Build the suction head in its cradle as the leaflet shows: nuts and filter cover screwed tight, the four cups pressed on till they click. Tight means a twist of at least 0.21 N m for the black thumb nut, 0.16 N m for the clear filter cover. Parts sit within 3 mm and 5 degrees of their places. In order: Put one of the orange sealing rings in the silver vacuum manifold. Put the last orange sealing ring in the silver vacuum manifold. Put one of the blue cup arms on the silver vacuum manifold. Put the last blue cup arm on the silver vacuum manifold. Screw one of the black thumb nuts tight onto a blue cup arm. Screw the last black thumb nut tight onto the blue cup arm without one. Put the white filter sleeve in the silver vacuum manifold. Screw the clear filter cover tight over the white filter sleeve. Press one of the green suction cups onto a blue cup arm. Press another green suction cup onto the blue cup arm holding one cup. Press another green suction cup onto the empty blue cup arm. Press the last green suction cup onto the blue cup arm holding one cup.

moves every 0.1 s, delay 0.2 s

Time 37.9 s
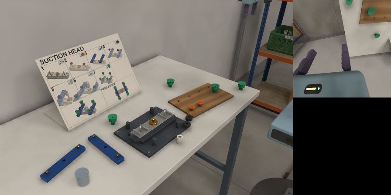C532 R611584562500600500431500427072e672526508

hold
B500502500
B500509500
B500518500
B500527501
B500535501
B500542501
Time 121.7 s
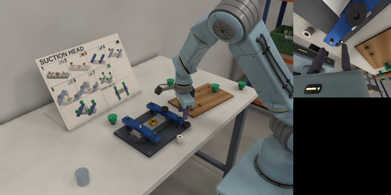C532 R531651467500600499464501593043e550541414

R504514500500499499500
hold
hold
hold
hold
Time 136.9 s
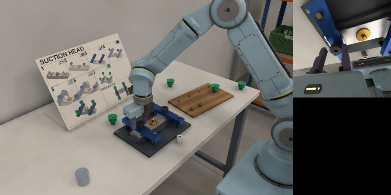C532 R492652450500600500570500571040e553546444

R500500499500500500483
hold
hold
hold
R500500500
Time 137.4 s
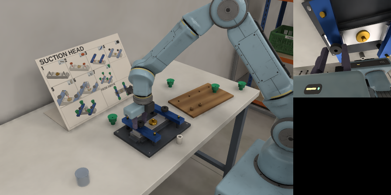C532 R492651450500600500569500572029e553546444

hold
R500500500500501500492
R501500498500515500500
R502501495500538500500
R502501493500552500500
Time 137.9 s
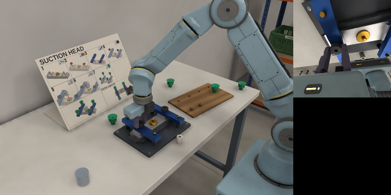C532 R492651450500600500576500565028e553546443

R501501492500556500500
R500502492500556500500
R499502493500556500500
R497502493500557500500e491499476
R496502493500559500500e490501474
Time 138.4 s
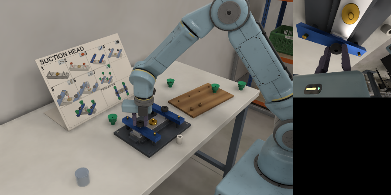C532 R493651447500600500595500469028e550544433

R495502494500559500500
R493502495500559500500
R493502497500559500500
R492502499500559500500
R493502500500559500500
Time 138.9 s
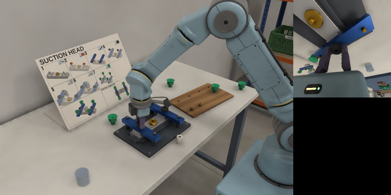C532 R490652444500600500514500401028e545545420

R493502502500559500500
R494502503500560500500e487510478
R495502505500560500500e487511478
R497501506500559500500e487511480
R499501507500560500500e487512480
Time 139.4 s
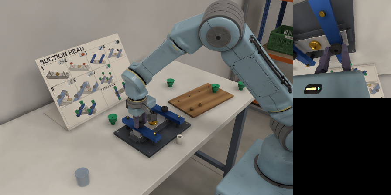C532 R487652446500600500417500445028e539549410

R500501508500560500500
R502501507500559500500
R503501507500560500500
R505501506500560500500
R506501505500559500500
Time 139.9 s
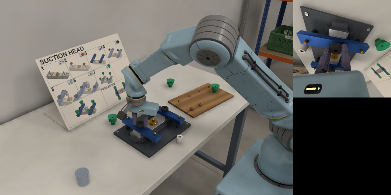C532 R487652449500600500414500552028e533556399

R507501503500560500500e488520476
R507501502500559500500e488522475
R507501500500560500500e488523476
R507501499500558500500e489524476
R506500497500559500500
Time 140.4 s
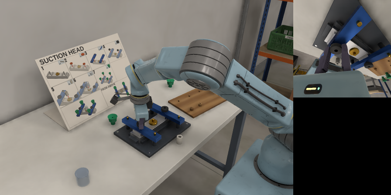C532 R490652451500600500510500599028e527566387

R505500496500560500500
R504500495500559500500
R502501496500549500500
R501501498500528500500
hold
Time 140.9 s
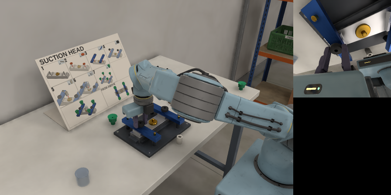C532 R493652449500600500592500540028e522581376

R499501500
hold
R499501500500500500515
R499501500500500500511
hold
hold
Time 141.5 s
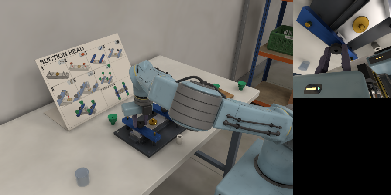C532 R493652449500600500595500532034e522582375

R500500501
R502500501
R502500503500490500500
R500501505500467500500
R496501507500448500500
R494501506500441500500
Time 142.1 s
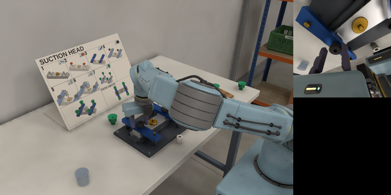C532 R494652450500600500590500544039e522578377

R492500505500440500500
R491500503500441500500
R491499501499441500500
R491499498499442500500e509482521
R491499496500440500500
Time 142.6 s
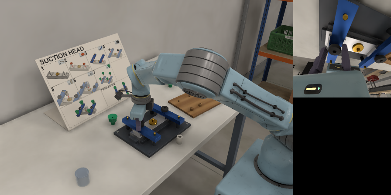C532 R490652452500600500501500600039e528564390

R492499494500441500500
R494499493500442500500
R497499492500442500500
R499500491500442500500
R500500491500441500500
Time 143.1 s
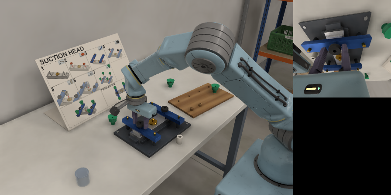C532 R486652449500600500410500544039e534555401

R502500491500441500500
R504499491500442500500e511489515
R505499493500441500500e511491515
R506500494500441500500
R508501495500442500500
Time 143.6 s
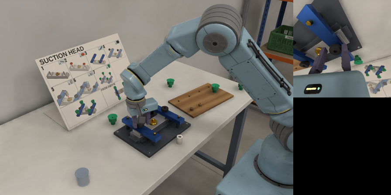C532 R486652445500600500422500438039e540549411

R509500497500442500500
R509500499500441500500
R509501502500441500500
R509501503500441500500
R508500505500441500500
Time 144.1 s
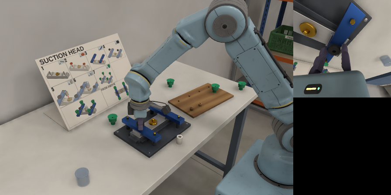C532 R491652443500600500522500402039e547545422

R506500507500442500500e508498519
R505500508500442500500e507499519
R503500508500444500500e507500521
R501500510500445500500e506502522
R499501510500445500500e505504523
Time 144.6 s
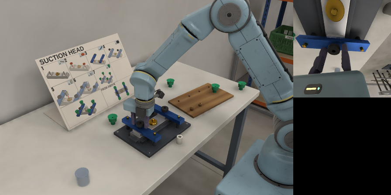C532 R494652446500600500597500477039e551544434

R495501508499443500500e503506523
R493500506499447500500
R495500503500468500500
R498500500500490500500
R499500499
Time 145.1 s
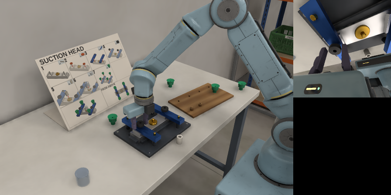C532 R493652450500600500572500569039e553546444

R500500500500500500500
R500500500500500500483
hold
hold
hold
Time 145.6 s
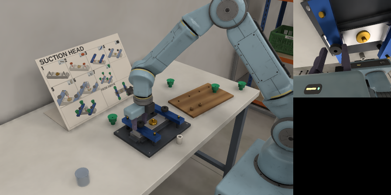C532 R492652450500600500569500572037e553547444

hold
hold
R501500500500504500492
R502500497500524500500
R503500495500545500500
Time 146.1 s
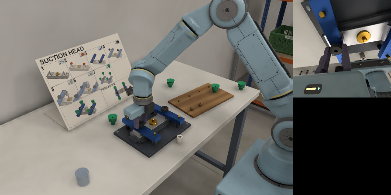C532 R492652450500600500570500571028e553546444

R502500493500554500500
R501500493500555500500
R500500492500556500500
R499500492500557500500
R497500493500558500500e492500475
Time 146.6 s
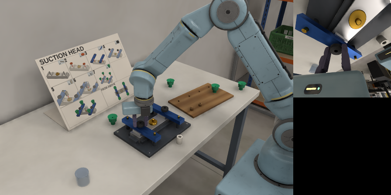C532 R493652447500600500600500492028e550544434

R495500494500558500500
R494500495500559500500
R494500496500559500500
R493500498500559500500
R494499499500559499500
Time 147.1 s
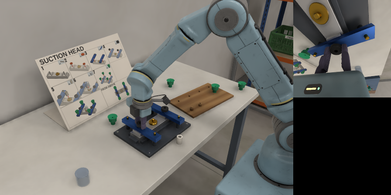C532 R491652444500600500537500407028e546545422

R494500501500559499500
R493500502500560500500e487509477
R495500504500558500500
R496500505500558500500
R497500506500558500500
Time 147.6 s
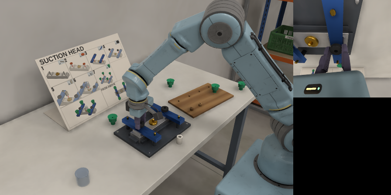C532 R487652445500600500432500427028e540549411

R498500507500559500500
R499500507500560500500
R501500507500559500500e488515479
R502500507500559500500e488516478
R504500506500558500500e489516479
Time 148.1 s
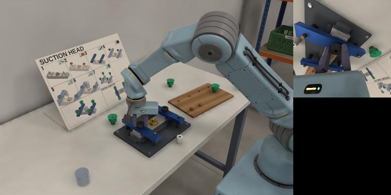C532 R486652449500600500405500530028e534556400

R505500505500559500500
R506499503500560500500
R506499501500559500500
R507500500500559500500
R506500498500559500500
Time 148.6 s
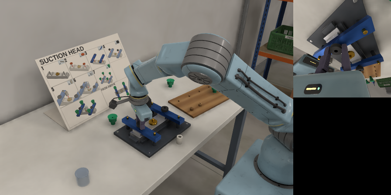C532 R489652451500600500485500599028e528565389

R506500497500559500500
R505500495500559500500e489531475
R504500494500558500500
R502500495500541500500
R500500498500518500500
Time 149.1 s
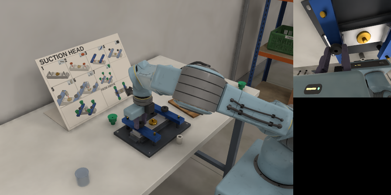C532 R493652450500600500582500557028e522580376

R500500499500504500500
hold
R500500500500499500514
R500500500500499500512
hold
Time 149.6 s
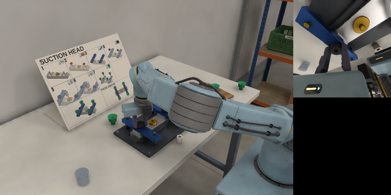C532 R493652449500600500595500532028e521583374

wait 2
R500500500
R502500501
R501500504500481500500
R499501507500457500500
R496500507500444500500
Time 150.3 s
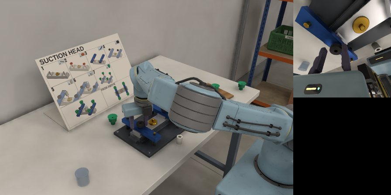C532 R493652449500600500593500536040e522581376

R494499506500442500500
R492499504500441499500
R491500503500441499500
R491500500500442500500
R491500498500440500500
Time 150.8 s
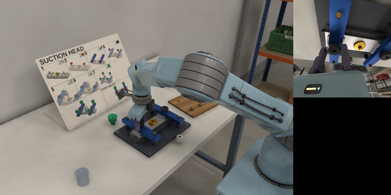C532 R490652452500600500515500599040e527566389

R492500496500441500500
R492500494499442500500
R494500492499442500500e509487518
R496500491500442500500
R498500490500441500500
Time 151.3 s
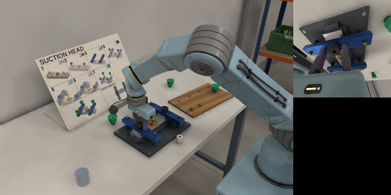C532 R486653450500600500417500556040e532557400

R500499491500442500500
R502499490500441500500
R504499490500442500500
R506500493500442500500
R508500495500441500500e511491516
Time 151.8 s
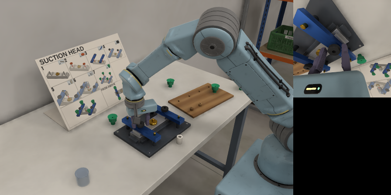C532 R485652445500600500414500449040e539550410

R509499496500442500500
R510499497500441500500
R510499501500441500500
R509499503500441500500
R509500505500442500500
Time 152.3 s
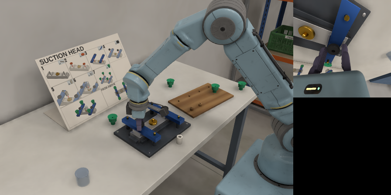C532 R490652443500600500509500400040e546545421

R508500507500441500500
R505501508500442500500
R503501509500444500500e506501520
R502502509500444500500e505502520
R500501509499445500500e505503521
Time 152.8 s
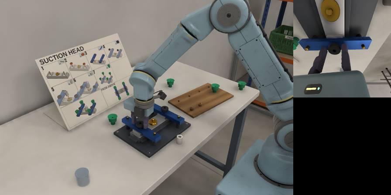C532 R494652446500600500593500465040e551544433

R497501508499443500500
R494500506500443500500
R494499504500455500500
R496500502500478500500
hold
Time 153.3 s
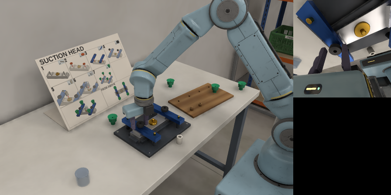C532 R493653450500600500577500563040e552547444

hold
R500500500500501500482
hold
hold
hold
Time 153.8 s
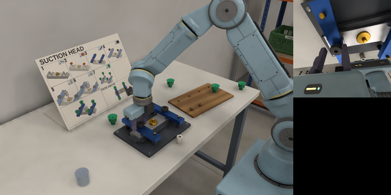C532 R492653450500600500570500572036e552547444

hold
hold
R500500499499502500492
R502499497499521500500
R503499494500543500500
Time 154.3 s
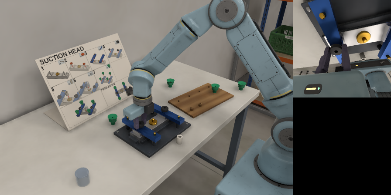C532 R492653450500600500570500571028e552547444

R503499492500554501500
R501499492500557501500
R500499492500557500500
R499500492500558500500e493498475
R497500492500559500500
